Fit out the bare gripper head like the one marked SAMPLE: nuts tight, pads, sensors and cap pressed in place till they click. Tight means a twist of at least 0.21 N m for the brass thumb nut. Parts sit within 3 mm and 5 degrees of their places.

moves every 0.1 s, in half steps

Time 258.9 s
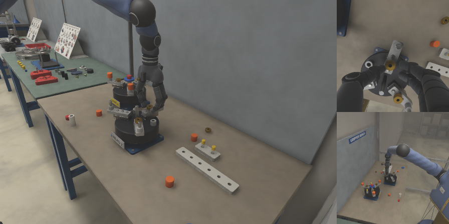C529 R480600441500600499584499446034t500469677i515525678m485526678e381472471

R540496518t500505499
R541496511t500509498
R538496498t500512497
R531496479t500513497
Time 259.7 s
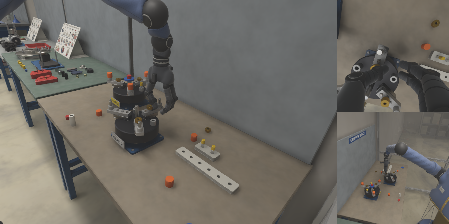C529 R490600438500600500584500446024t500479675i515525678m485526678e388473468

R457498480t500492502
R469500487t500488503
R484498497t500486504
Rt500487504
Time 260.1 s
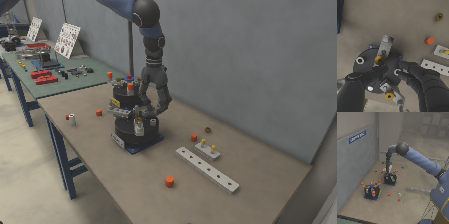C529 R484600434501600499584499446024t500479674i515525678m485526678e385472469

Rt500487504
R493500505t500486504
R481500505
R469500505t500485503
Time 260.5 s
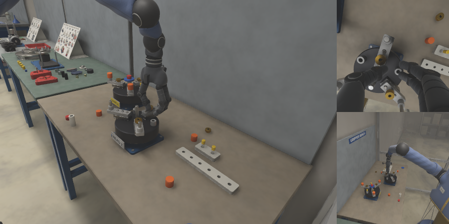C529 R483600434500600499584499446028t500475676i515525678m485526678e384472469

R466500519t500487503
R476498529t500501500
R500496528t500508498
R525496523t500509498
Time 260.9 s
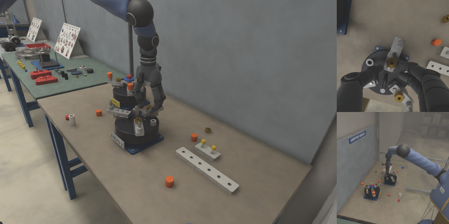C529 R479600440501600499584499446036t500467678i515525678m485526678e379473471

R537498521e539504488
R540498518t500505499
R541496511t500509498
R538498498t500512497
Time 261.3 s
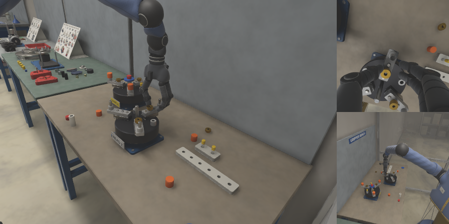C529 R486600444500600499584500446038t500465678i515525678m485526678e385473469

R531496479t500513497
R518496466t500511497
R494494464t500506499
R471496473t500498501
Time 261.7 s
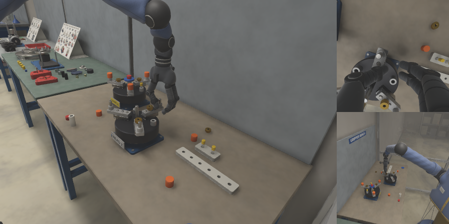C529 R491600439500600499584500446025t500478675i515525678m485526678e390473468

R458496478t500495501
R454498480t500492502e483498504
R455500485t500489503
R457498498t500486504
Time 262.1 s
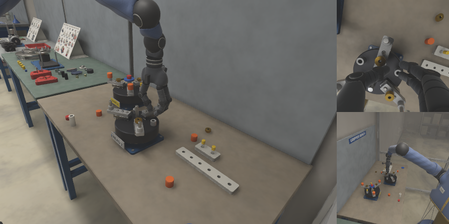C529 R483600434501600500584499446023t500480674i515525678m485526678e384472469

R466498516t500487504
R478498529t500497501
R501498530t500502500
R523496525t500504499
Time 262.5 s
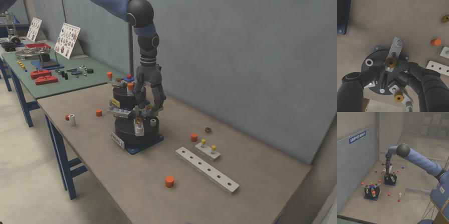C529 R479600440501600499584499446033t500470677i515525678m485526678e379473471

R536496520
R540496518t500505499
R541498511t500509498e543504486
R540498499t500512497
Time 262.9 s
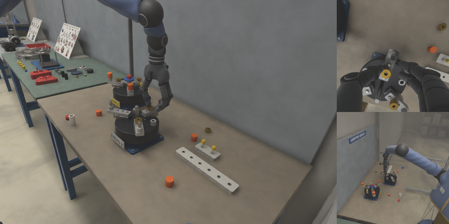C529 R486600444500600499584500446038t500465678i515525678m485526678e385473470

R532496480t500513497
R517496464t500511497
R495496462
R473496470t500500501
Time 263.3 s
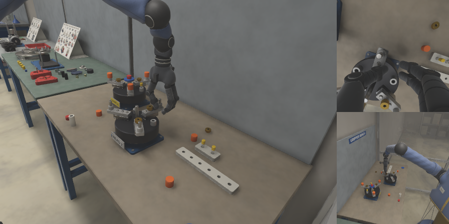C529 R491600440500600499584500446026t500477675i515525678m485526678e390473468

R458494478t500496501
R454496480t500492502
R455500485t500489503
R459500496t500486504e481500507
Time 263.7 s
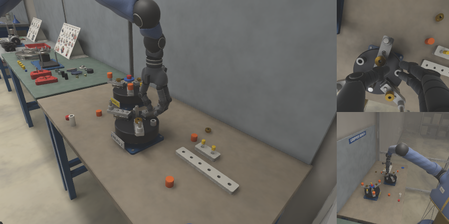C529 R483600434501600500584499446023t500480674i515525678m485526678e384473470

R466498516t500487504
R477496530499496502500t500495501
R496496533499480502500t500501500
R511498530500464500500t500504499
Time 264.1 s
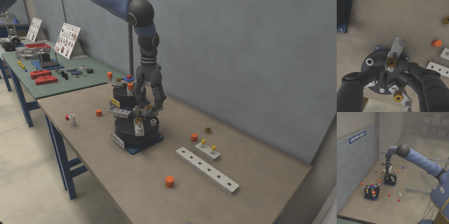C529 R478600440500600499587499451034t500469677i515525678m485526678e379473472

R505502519498456493500
R488504511496456489500e464530530
R483502504498472490500
Rt500501500
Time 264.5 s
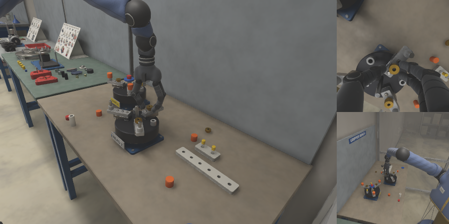C529 R478601443506600498597494478031t500472677i515525678m485526678e373478476

hold
R500498497500500500500
hold
Rt500504500i500496500m500497500
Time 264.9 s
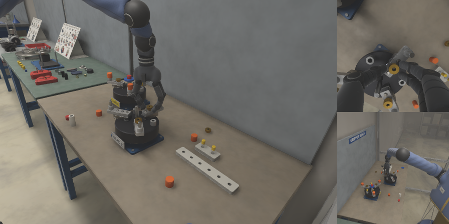C529 R478602443506600498597493478030t500473677i515525678m485526678e373478477

Rt500505500m500496500
Rt500505500i500496500
Rt500505500i500501500m500496500
Rt500505500i500501500m500496500
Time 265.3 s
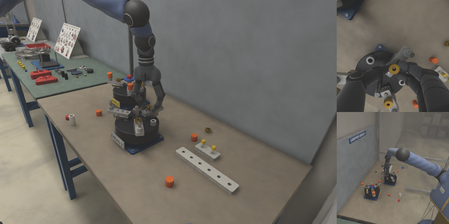C529 R478601443506600498597493478022t500478677i515523678m485522678e373478477

Rt500501500
Rt500499500m500496501
Rt500502499i500499500m500501500
Rt500512496i500492498m500494498
Rt500522491i500484495m500487494
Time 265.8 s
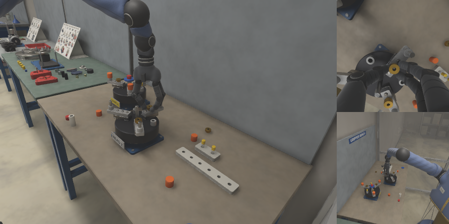C529 R478601443506600498597493478020t500479677i515523678m485519678e373478477

R498496499500506500500
R500496500500532500500t500523490i500483494m500485494
R502496501500560500500t500525488i500481493m500484493
R502496501500578500500t500527486i500481492m500482492e512484486
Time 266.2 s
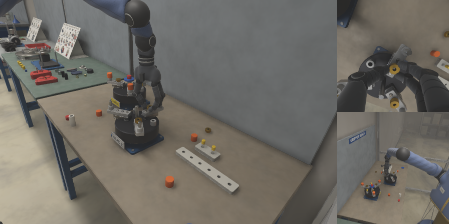C529 R478602443505600497590494457015t500481676i515521678m485517677e374477476

R502496501500580497500m500482493
R503494500500572497500t500527487i500482493
R503494500500560500500e517484486
R501494498500544500500
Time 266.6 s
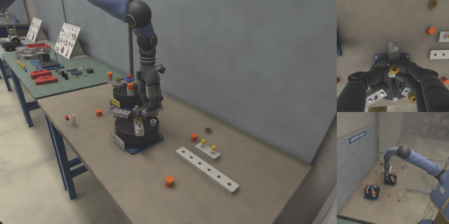C529 R478602444503600494558494418014t500482676i515521677m485516677e375473473

R503494497498530499500
R501494498500520497500
R501494498500514497500
R503494497501510498500
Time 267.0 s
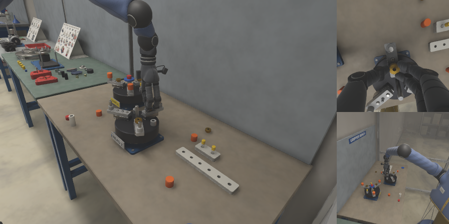C529 R478602444503600494544493411014t500482676i515520677m485516677e375471472

R503494497500508500500
hold
R501496496498504499500
hold
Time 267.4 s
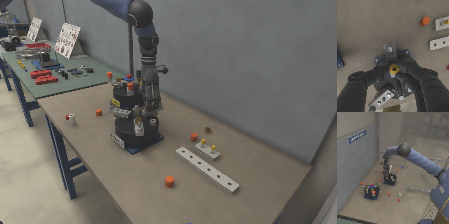C529 R478602444502600494542494409015t500481676i515520677m485516677e376471472

hold
R501494496t500514494i500491497m500491496
R501492496501498498500t500499500i500499500m500499500
R500492494501472498500t500499500i500501500m500501500e503508505
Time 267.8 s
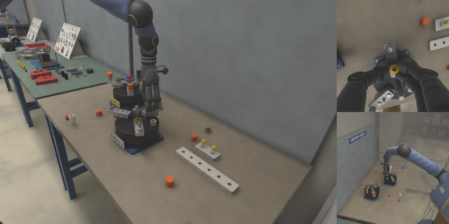C529 R479602444502600494542493409015t500481676i515520677m485517677e376471472

R498494496498444499500t500498500i500503500m500503500e498518512
R497496497498424499500t500498499i500504500m500504500
R495496496500414500500t500496499i500505500m500507500
R495498496500410500500t500496499i500503500m500506500e503530518
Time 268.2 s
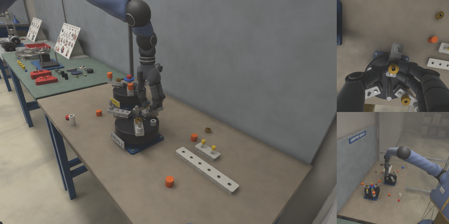C529 R479601443505600496581493442024t500476676i515524678m485521677e374475475

R497500495500416500500t500497500
R495500496500448500500
R497498497500480500500m500501501
hold
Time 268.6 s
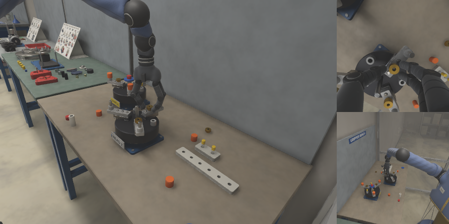C529 R478601443506600498597493479030t500473676i515526678m485525678e373479477

hold
Rt500503500i500497500m500496500
Rt500504501i500496501m500494500
hold
Rt500504500i500496500m500495500
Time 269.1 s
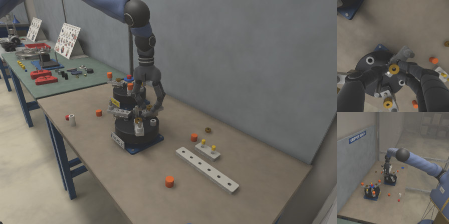C529 R478601443506600498598493479023t500476677i515523678m485521678e373479477

Rt500506500i500494500m500494500
Rt500506500
Rt500501500i500499500m500498500
Rt500511496i500491497m500493497
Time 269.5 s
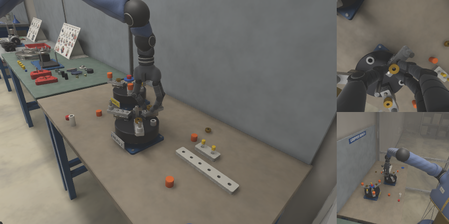C529 R478601443506600498597493479019t500479677i515522679m485518679e373478477

Rt500521490i500483493m500485493
Rt500529485i500477490m500479490
R497498500500506500500t500528486
R499496502500532500500
R499496502500560500500e510486488
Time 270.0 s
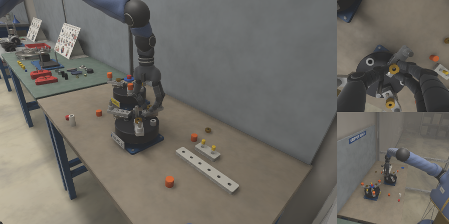C529 R478601443506600498596494473016t500480676i515521678m485516677e373478477

R500496503500576500500
R500496500500578500500i500480492m500480491
R498494499498572499500e514484486
R500494497500562497500i500482493m500478491
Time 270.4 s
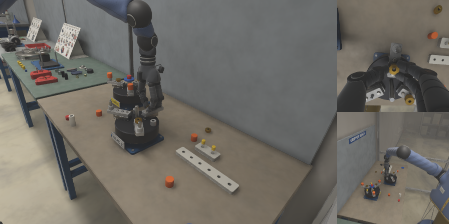C529 R479602444504600495565494425015t500481676i515519678m485516677e375473473

R501496498500544497500
R500496497500528500500
R498496496500518500500
R498496496500514500500
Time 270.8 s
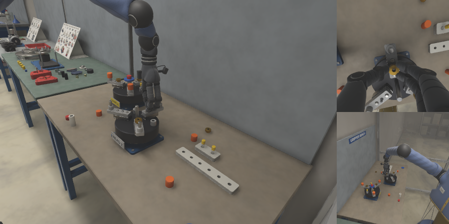C529 R479602444503600494546494412015t500480676i515517677m485518678e376471472

R495496496498512499500i500485493m500476489
R495496496498510499500
hold
hold
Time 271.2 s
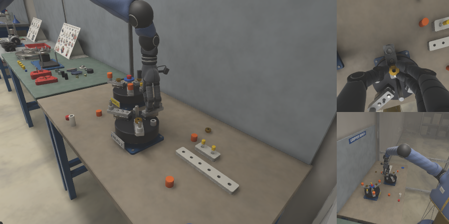C529 R479602444503600493541493409015t500480676i515516677m485519678e376471472

R495494493t500520491i500490496m500481492
R495492493501496498500t500507498i500496499m500493498
R492492494501472498500t500499500i500501500m500501500
R489494491500442500500t500498500i500502500m500502500e497518513
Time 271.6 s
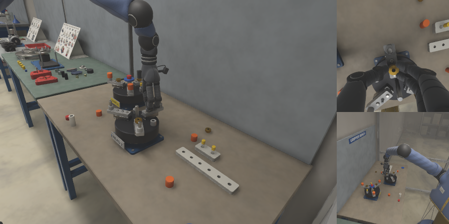C529 R479601444503600494548493413017t500478677i515517678m485519678e375472472

R491496492500422500500t500498499i500503499m500504500e497524516
R494496492500414500500t500497499i500503499m500505500e501528517
R495498493500410500500t500496500i500505500m500505500e503532518
R497498495500414500500i500505500e507528514
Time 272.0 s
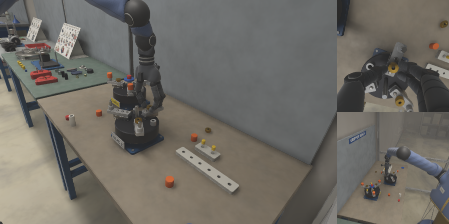C529 R478601442506600497589493456026t500475676i515523677m485523678e373476475

R497500497500446500500t500498500
Rm500501500
R498496499500498500500i500500501
hold
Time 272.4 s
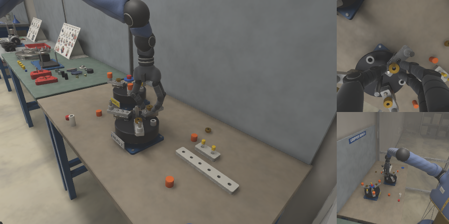C529 R478601443506600498597493479031t500473676i515526678m485525678e373478477

Rt500503500i500497500m500496500
Rt500504500i500494500m500495500
Rm500495500
Rt500504500i500495500m500495500
Rt500504501i500500499m500495500
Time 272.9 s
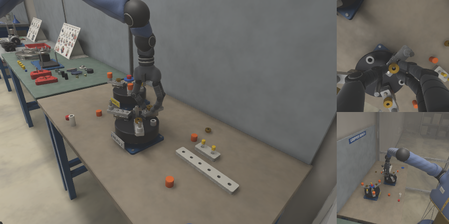C529 R479601443506600498597493478022t500477676i515522679m485520678e374478477

Rt500499500i500500499m500495500
Rm500495500
R497498497m500495500
Rt500507498i500496499m500496498
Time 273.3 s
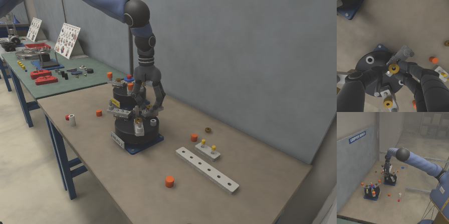C529 R478601442506600498597494478021t500476676i515523678m485515679e374478477

Rt500518494i500488496m500489495
Rt500527489i500480493m500483492
Rt500529487i500479492m500481491
R498496499500504500500
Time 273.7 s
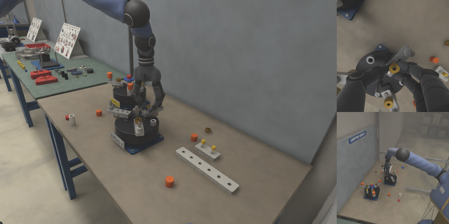C529 R478602443506600498597494477017t500479676i515522678m485513677e374478476

R498496499498532499500
R499496502498560499500m500483492e504490495
R499494502498576499500
R500494503500578497500
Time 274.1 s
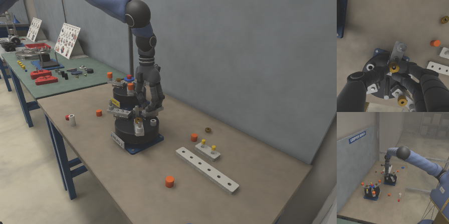C529 R478602442504600496578494438010t500481676i515522678m485504673e374475475

R502494504500572497500i500479492m500491496e509486486
R502496504498560499500i500478491m500497499
R505494504500544500500
R504496501501528498500i500476490m500502501
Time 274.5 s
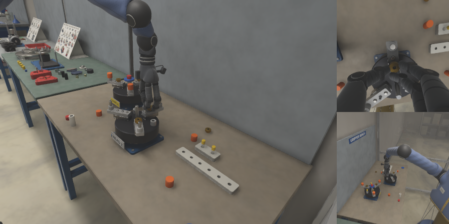C529 R477602443502600494551494414007t500482675i515523678m485501672e375472472

R506496500500518497500
R506496500500512497500
R504496498501510498500
R505496497501508498500
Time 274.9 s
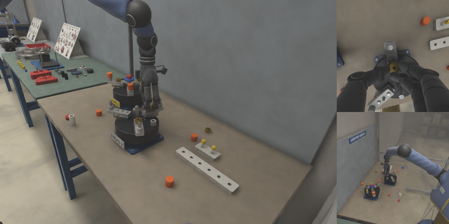C529 R478601444502600494542494410008t500482675i515523678m485502672e375471472

hold
Ri500475489m500502502
R505496497498502499500
hold
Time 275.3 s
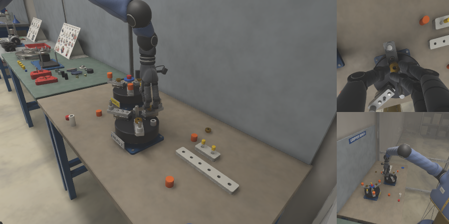C529 R478601444502600494541493409008t500482675i515523678m485503673e375471472

hold
R505496497501504498500
R505496497501506498500
Ri500474489m500503502
